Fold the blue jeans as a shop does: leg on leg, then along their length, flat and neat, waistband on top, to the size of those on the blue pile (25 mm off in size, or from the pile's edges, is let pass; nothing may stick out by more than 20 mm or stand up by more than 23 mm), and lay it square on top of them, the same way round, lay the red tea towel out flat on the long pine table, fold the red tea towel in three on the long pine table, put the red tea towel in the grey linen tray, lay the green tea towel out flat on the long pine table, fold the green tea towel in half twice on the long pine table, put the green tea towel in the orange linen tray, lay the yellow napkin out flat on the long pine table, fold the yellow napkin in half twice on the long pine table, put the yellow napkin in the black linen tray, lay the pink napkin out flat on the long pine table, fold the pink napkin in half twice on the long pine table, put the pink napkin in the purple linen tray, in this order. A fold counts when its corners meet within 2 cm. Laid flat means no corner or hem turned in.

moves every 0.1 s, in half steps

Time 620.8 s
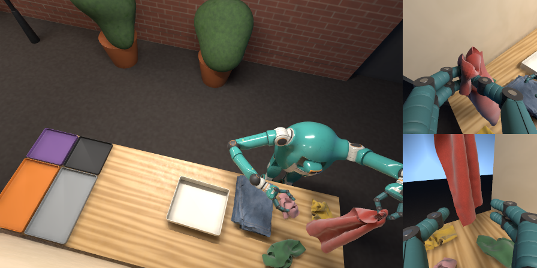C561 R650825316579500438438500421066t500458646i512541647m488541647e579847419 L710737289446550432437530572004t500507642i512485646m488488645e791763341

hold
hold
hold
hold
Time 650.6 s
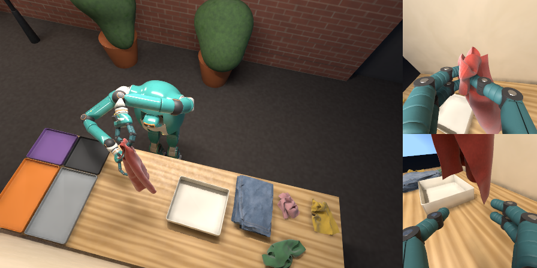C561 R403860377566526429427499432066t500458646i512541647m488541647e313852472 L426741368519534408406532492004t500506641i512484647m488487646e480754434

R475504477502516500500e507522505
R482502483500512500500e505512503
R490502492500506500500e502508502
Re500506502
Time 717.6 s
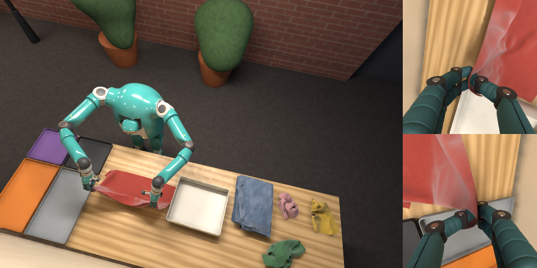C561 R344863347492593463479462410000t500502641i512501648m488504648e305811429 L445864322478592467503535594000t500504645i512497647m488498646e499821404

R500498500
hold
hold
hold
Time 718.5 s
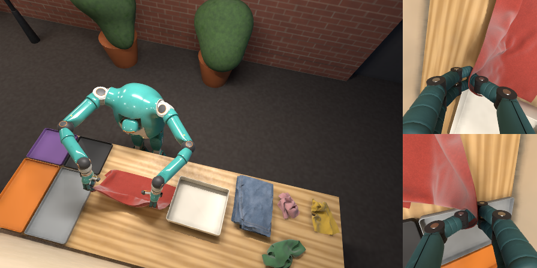C561 R344863347492593463479462410000t500502641i512501648m488504648e305811429 L445864322478592467503535594000t500504645i512497647m488498646e499821404

R497488488490502501500 L495486490492496503500
R494494480486504501500 L492492483488494503500
R494506472486506501500 L492504479488492503500
R491512469486506499500 L490510477488490503500
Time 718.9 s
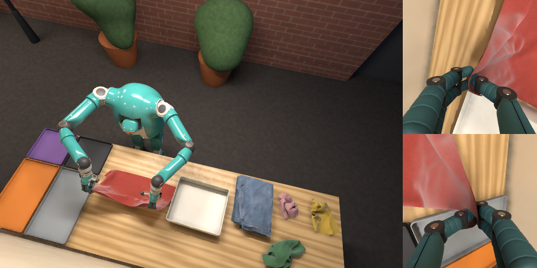C561 R343862343490589456476455414000t500502641i512501648m488504648e305812429 L444862319478589459498542591000t500504645i512497647m488498646e499822404

R491510469484506499500 L488508475486490503500
R492506475486506501500 L490506481488492503500
R496502482490504501500 L493504487492494503500
R497500490
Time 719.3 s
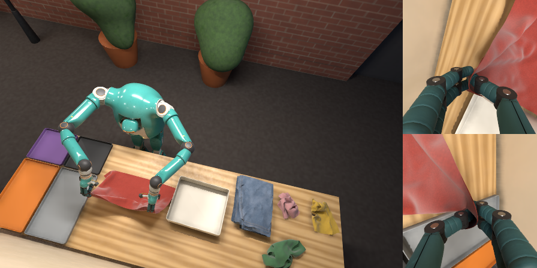C561 R341864337488585448473447420000t500502641i512501648m488503648e305814428 L442864315479585451492548587000t500504645i512497647m488498646e498824403

L500500498498500500500
hold
hold
hold
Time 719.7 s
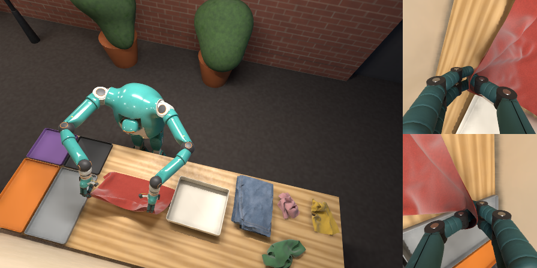C561 R341864336488584448473446420000t500502641i512501648m488503648e305814428 L442864314479584450492549587000t500504645i512497647m488498646e498824403

hold
hold
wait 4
R500502500500500496500 L500508498
R498504500497498490500 L497518494500498500500
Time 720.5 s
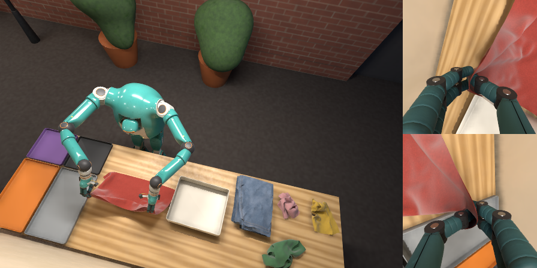C561 R341864336490584447472447420000t500502641i512501648m488503648e305814428 L442865314479584450491549587000t500504645i512497647m488498646e498824403

R492506501497496484500 L495530492502496502500
R490508501496494480500 L493536491
R490508501496494478500 L493540489502498502500
R490510499496494478500 L493540487500496502500
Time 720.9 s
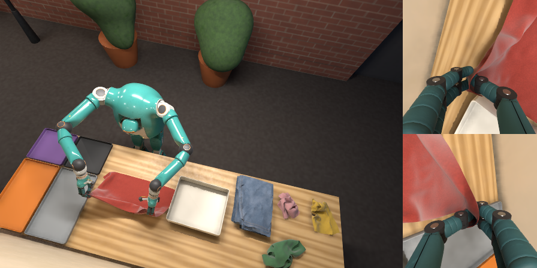C561 R339866336504583445467449421000t500502641i512501648m488503648e299817432 L440873312479585451489547587000t500504645i512497647m488498646e496827402

R490510499496492478500 L491538487500496502500
R490512499496492476500 L491538489
R488510499496494476500 L489538489500496502500
R488510501496494478500 L491538487
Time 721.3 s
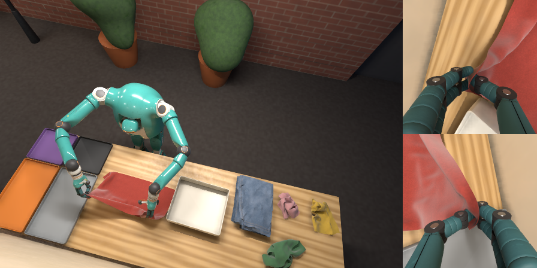C561 R338868336521580443463453420000t500502641i512501647m488503648e293822436 L438881309479585451486547587000t500504645i512497647m488498646e492831401

R488510501496494478500 L491538489502496502500
R490510501496494478500 L493538489502496502500
R494508501498494482500 L495532492
R496506498499496488500 L497522494500498500500
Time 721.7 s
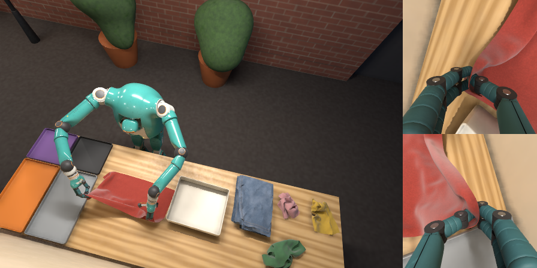C561 R336870336533575443460457419000t500502642i512501647m488503648e289827439 L437888307479585452484546587000t500504645i512497647m488498646e488835399

R498502498497498492500
hold
L500500500
hold
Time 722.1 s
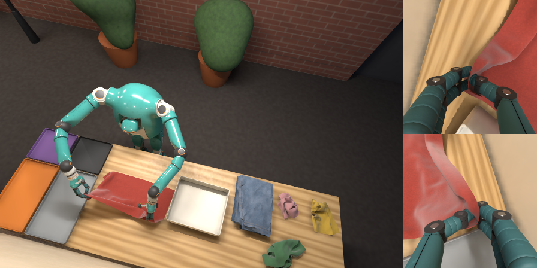C561 R336870336536574442459457420000t500502642i512501647m488503648e289829440 L437889307479585451483546587000t500504645i512497647m488498646e487836399

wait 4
Lt500476485i500521488m500518490
Lt500486490i500511492m500509494
Lt500505498i500493498m500491499
Lt500520500i500482499m500480501
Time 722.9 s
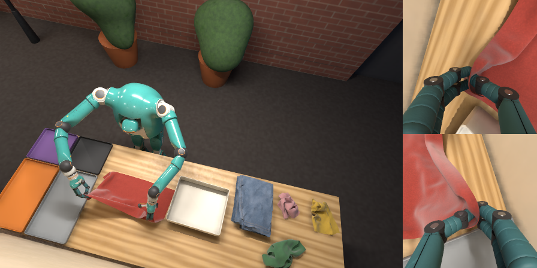C561 R336870336535574443459457419000t500502642i512501647m488503648e289829440 L437889307479585451483546587000t500506643i512495645m488495645e487836399

Lt500523502i500478501m500477502
Li500481501m500482502
Lt500507501i500491501m500492501
Lt500501500m500498500
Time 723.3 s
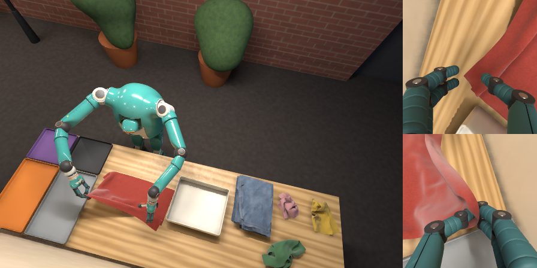C561 R336870336535574443460457419000t500502642i512501647m488503648e289829440 L437889307479585451483546587035t500526646i512475647m488475647e487836399

hold
Li500501500
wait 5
L499490510504496504500
L500476522509490507500
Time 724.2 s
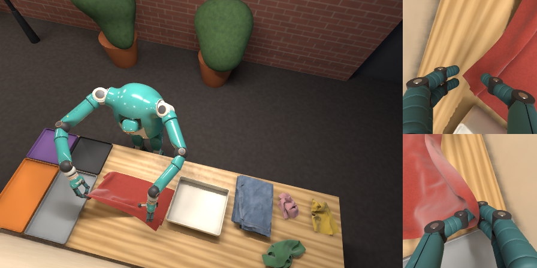C561 R336870336535574443459457419000t500502642i512501647m488503648e289829440 L437888308479586453480544588034t500526645i512475647m488475647e488835399

L501460532513482511500
L502452542519476512500
L502446548521474514500
L504446548519476514500
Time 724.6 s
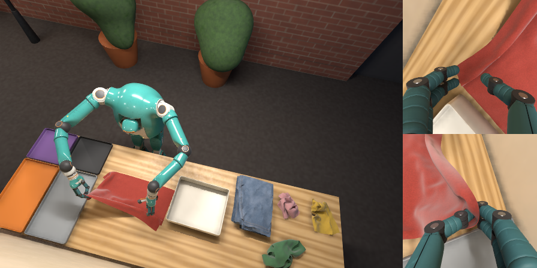C561 R336870336535574442459457419000t500502642i512501647m488503648e289829440 L437877318478589460461529587034t500526645i512475647m488475647e493830401

L505458538517480511500
L504470524513486507500
L501484512
L500494502502498502500
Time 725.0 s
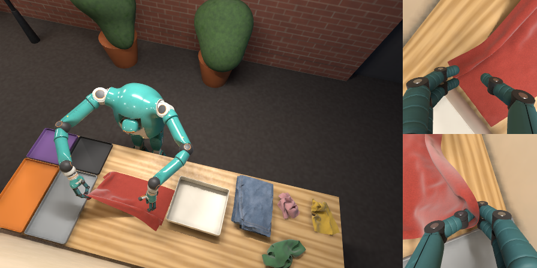C561 R336870336535574443459457419000t500502642i512501647m488503648e289829440 L438872322477591465453521586034t500526645i512475647m488475647e496827402

hold
hold
L491500513502496500500t500496500i500505500m500504500
L482502526504492502500t500495500m500505500
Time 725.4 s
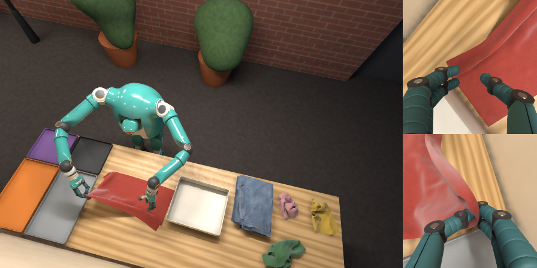C561 R336870336535574443460457419000t500502642i512501647m488503648e289829440 L437872324477591465451520585030t500524645i512477647m488477647e496827402

L473502537506486503500i500505500m500505500
L464504549510480503500t500495500i500505500m500505500
L451504563512474503500t500495500i500505500m500505500
L442504573514472505500t500495500i500505500m500505500
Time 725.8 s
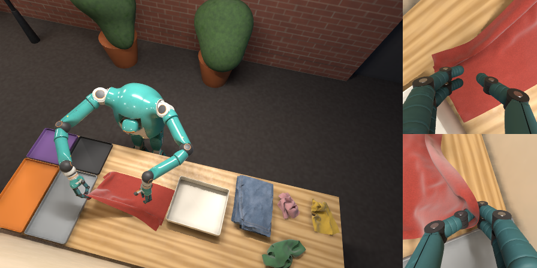C561 R336870336535574443460457419000t500502642i512501647m488503648e289829440 L428872336480593469437512577018t500518645i512483647m488483647e496827402

L439506576515470507500t500495500i500506500m500505500
L438508574517468507500t500495500i500506500m500505500
L440510570516468505500t500495500i500506500m500505500
L440508566516470505500t500495500i500506500m500505500
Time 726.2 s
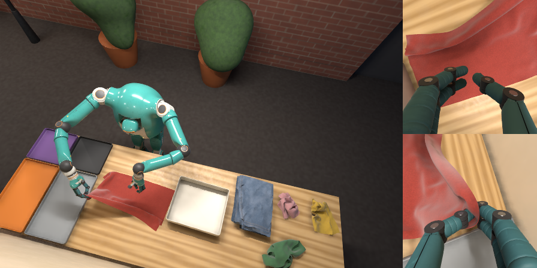C561 R336870336535574443459457419000t500502642i512501647m488503648e289829440 L415874352483595475421502561006t500512645i512490647m488488647e492828400

L439508562516470505500t500495500i500506500m500505500
L439508558517470507500t500495500i500505500m500505500
L436510550515468507500t500495500m500505500
L434514542514468505500t500497499i500504499m500503499
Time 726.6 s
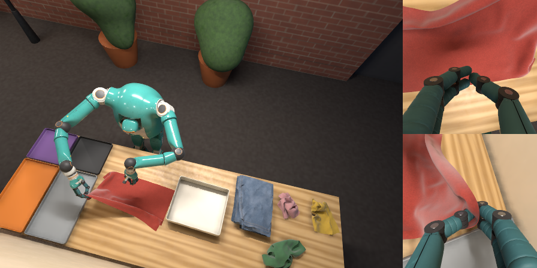C561 R336870336535574443460457419000t500502642i512501647m488503648e289829440 L401876363484597482409492540000t500506645i512495647m488494647e482831397

L431516536516470505500t500489495i500510496m500509496
L431516534515470507500t500481489i500516491m500516492
L430516530512468505500t500477485i500519489m500519490
L428520529508466501500
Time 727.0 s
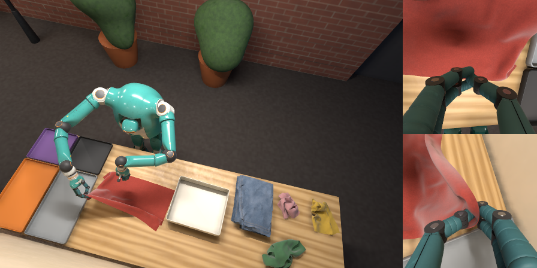C561 R336870336535574443460457419000t500502642i512501647m488503648e289829440 L386880371484598488402486517000t500502643i512499645m488498645e469835394

L426524529506466501500t500480487
L426528531506466501500t500481488
L428532529506466501500e426528507
L428536527506466501500
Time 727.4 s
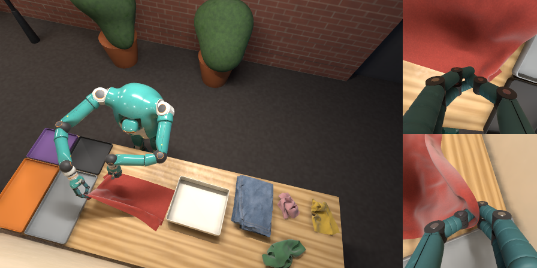C561 R336870336535574443460457419000t500502642i512501647m488503648e289829440 L370887377486598489402485490000t500501643i512499645m488499645e453839394

L428540525508466503500
L428538523506466503500
L430540520506466501500
L430538520506468501500
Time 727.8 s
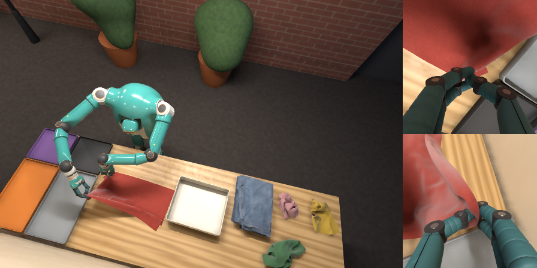C561 R336870336535574443459457419000t500502642i512501647m488503648e289829440 L354895382488599492408486465000t500501643i512499645m488499645e437844398

L437534518506470501500
L447528513504474502500
L461522508502482502500
L474516504500488502500
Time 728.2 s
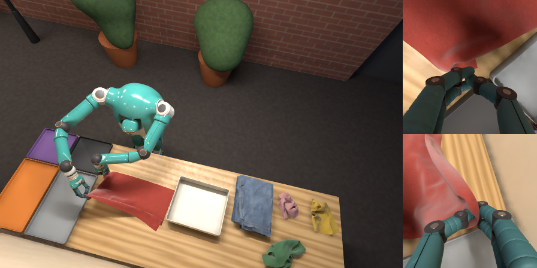C561 R336870336535574443459457419000t500502642i512501647m488503648e289829440 L344901384488599493415486449000t500501643i512499645m488499645e424845403

L488508503
hold
L500500500
hold
L500500500502500500500
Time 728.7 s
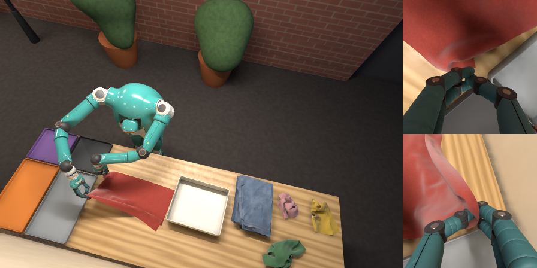C561 R336870336535574443460457419000t500502642i512501647m488503648e289829440 L343902384488599492416486448000t500501643i512499645m488499645e423846404

L500500500502498500500
L498500498502494498500
L496500498502490498500
L496500498502488498500
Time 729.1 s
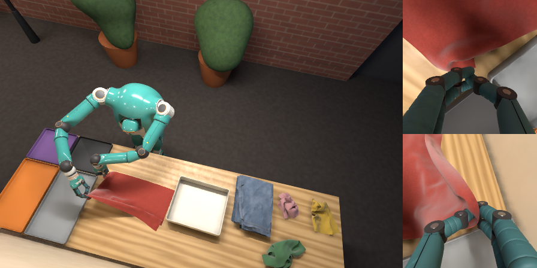C561 R336870336535574443459457419000t500502642i512501647m488503648e289829440 L343902384489599493418487444000t500501643i512499645m488499645e422845405

L498502498502484498500
L498502496502480498500
L498502496504478498500
L496504496504480498500
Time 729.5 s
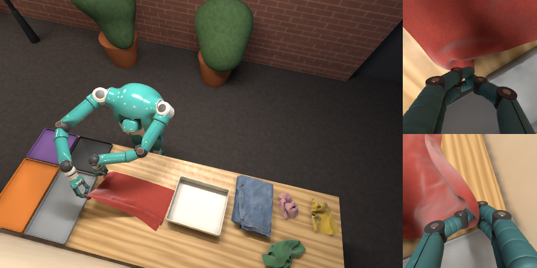C561 R336870336535574443459457419000t500502642i512501647m488503648e289829440 L342902383492599494426490433000t500501643i512499645m488499645e419845406

L496506498504480498500
L498508498504478496500
L498508498504478496500
L498510498502480498500
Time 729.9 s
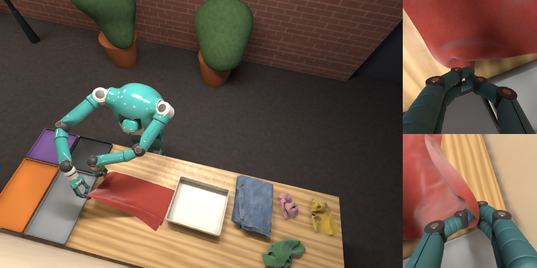C561 R336870336535574443459457419000t500502642i512501647m488503648e289829440 L341904383495600496438494422000t500501643i512499645m488499645e415844408

L498510498502480498500
L498512500504480498500
L498514500504480498500
L500516500504480496500
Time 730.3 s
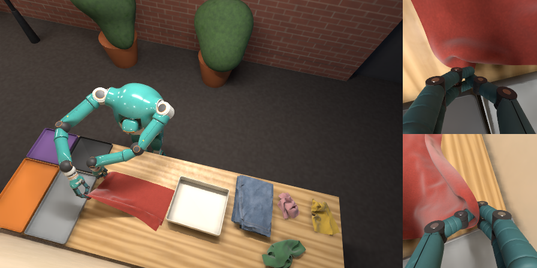C561 R336870336535574443459457419000t500502642i512501647m488503648e289829440 L341906383497600498450497413000t500501643i512499645m488499645e413845410

L498518500504480496500
L498520500502480498500
L500522502502482498500
L502526502502486500500
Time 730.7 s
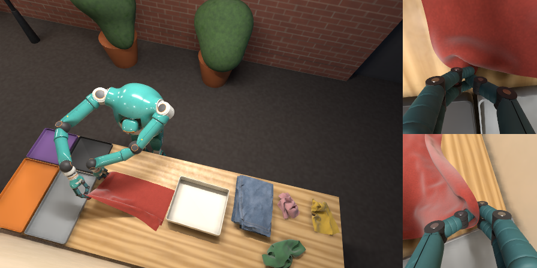C561 R336870336535574443459457419000t500502642i512501647m488503648e289829440 L341911383500600500463500407000t500501643i512499645m488499645e409845412

L500526502500490500500
L500522502500494500500
L500512500
hold
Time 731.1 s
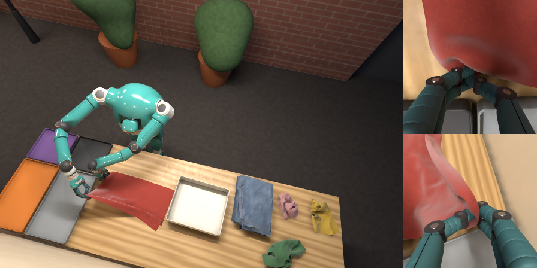C561 R336870336535574443459457419000t500502642i512501647m488503648e289829440 L341915384500600500468500405000t500501643i512499645m488499645e409847414

L500500500
hold
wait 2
L500502500
hold
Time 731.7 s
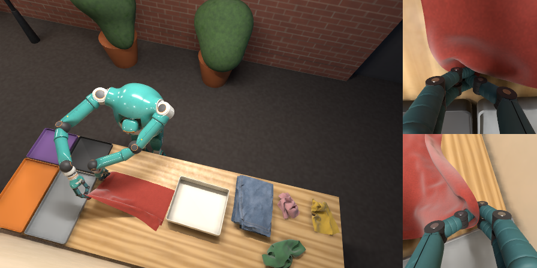C561 R336870336535574443459457419000t500502642i512501647m488503648e289829440 L341915384500600500468500405000t500501643i512499645m488499645e409847414

L500504500
Li500518490
L500504500
hold
Li500517491
hold
R500500500
hold
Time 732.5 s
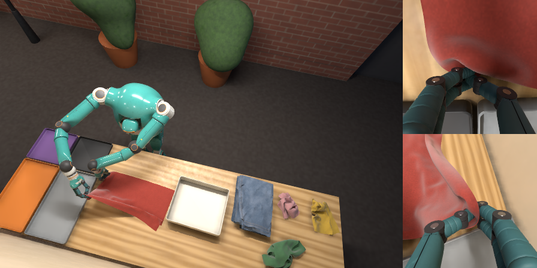C561 R336870336535574443460457419000t500502642i512501647m488503648e289829440 L341916384500600500468500405000t500501643i512500645m488499645e408847414

L500502500
L500502500500502500500
L500502502500504500500
L500500504500506500500
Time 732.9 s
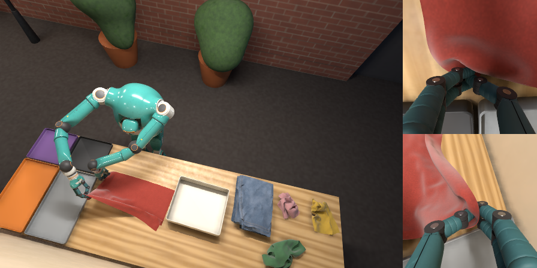C561 R336870336535574443459457419000t500502642i512501647m488503648e289829440 L341916384500600500466500406000t500501643i512500645m488499645e409847414

L500502504500508500500
L500502504500508500500
L501502506500508500500
L501502506500510500500
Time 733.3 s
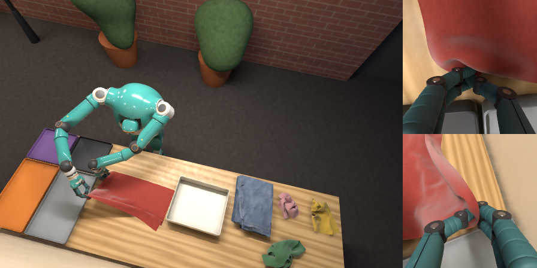C561 R336870336535574443459457419000t500502642i512501647m488503648e289829440 L341916385500600500461500408000t500501643i512500645m488499645e409848413

L501502506500510500500
L501502506500510500500
L501502506500508500500
L501502506500508500500
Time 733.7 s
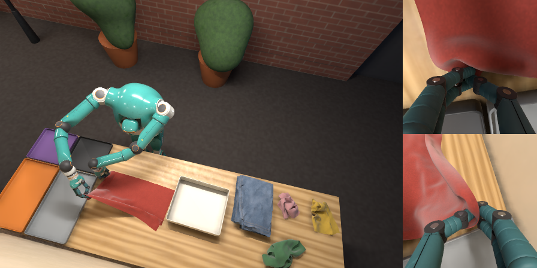C561 R336870336535574443459457419000t500502642i512501647m488503648e289829440 L341916386500600500454500411000t500501643i512500645m488499645e410848413

L503502506500510500500
L503502506500510500500
L500502504502508500500
L500502504502508500500
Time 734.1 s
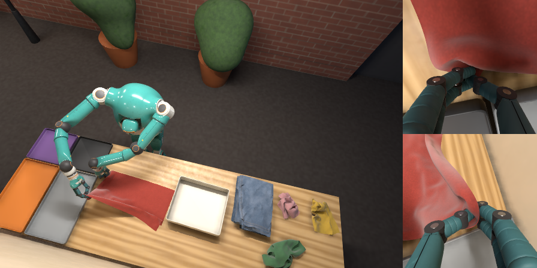C561 R336870336535574443459457419000t500502642i512501647m488503648e289829440 L342916387500600500448500414000t500501643i512500645m488499645e411849413

L501502506500510500500
L503502506500510500500
L503502506500508500500
L501502506500508500500
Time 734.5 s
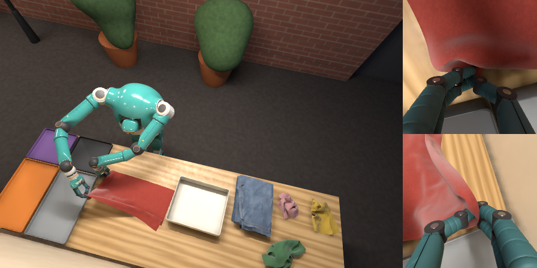C561 R336870336535574443460457419000t500502642i512501647m488503648e289829440 L342916388500600500442500418000t500501643i512501645m488499645e412849412

L501502506500510500500
L501502506500510500500
L501502506502510500500
L501502506502508500500
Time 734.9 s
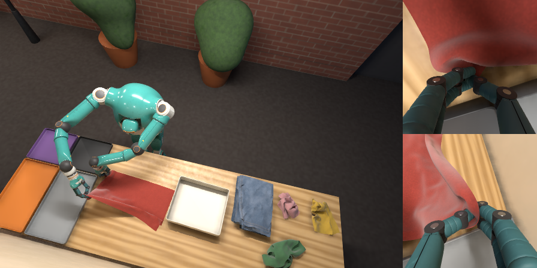C561 R336870336535574443460457419000t500502642i512501647m488503648e289829440 L342916389500600500437500423000t500501643i512501645m488499645e413849412

L501502506500508500500
L501502506500510500500
L501502506500510500500
L503502506500508500500
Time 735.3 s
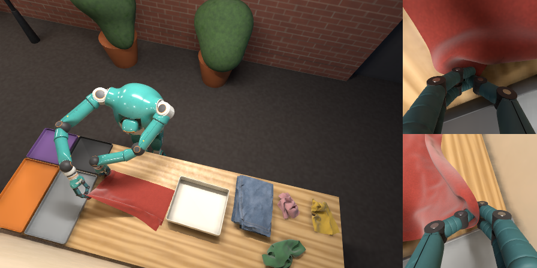C561 R336870336535574443459457419000t500502642i512501647m488503648e289829440 L342916390500600500431500427000t500501643i512501645m488499645e413849411

L502502504500508500500
L502502504500510500500
L501502506500510500500
L501502506500508500500
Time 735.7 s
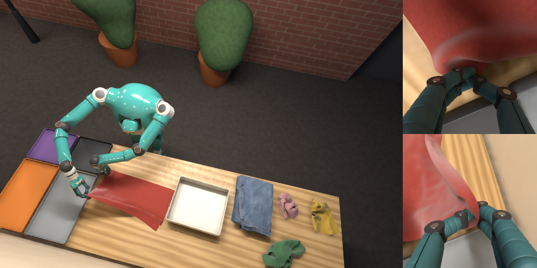C561 R336870336535574443460457419000t500502642i512501647m488503648e289829440 L342916391500600499427499432000t500501643i512501645m488499645e414850411

L501502506502508500500
L501502506502510500500
L501502506500510500500
L501502506500510500500
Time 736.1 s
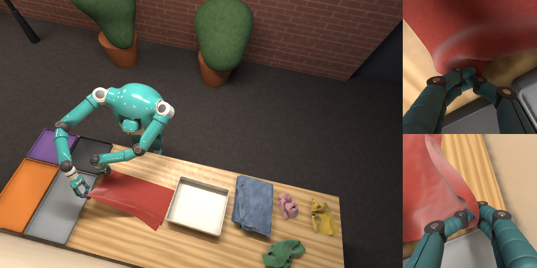C561 R336870336535574443459457419000t500502642i512501647m488503648e289829440 L342916393500600500422499438000t500501643i512501645m488499645e415850411

L500502504500508500500
L501502506500508500500
L501502506500510500500
L503502506500510498500
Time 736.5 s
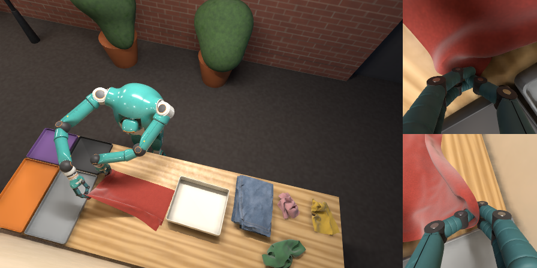C561 R336870336535574443459457419000t500502642i512501647m488503648e289829440 L343916394500600499418499443000t500501643i512501645m488499645e415850410

L502502504500508498500
L500502504502506500500
L500502504502504500500
L500502502500502500500
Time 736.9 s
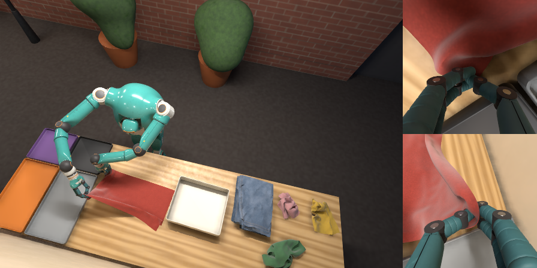C561 R336870336535574443459457419000t500502642i512501647m488503648e289829440 L343916394500600500416500447000t500501643i512501645m488499645e415850410

L500502502500502500500
hold
hold
L500492500
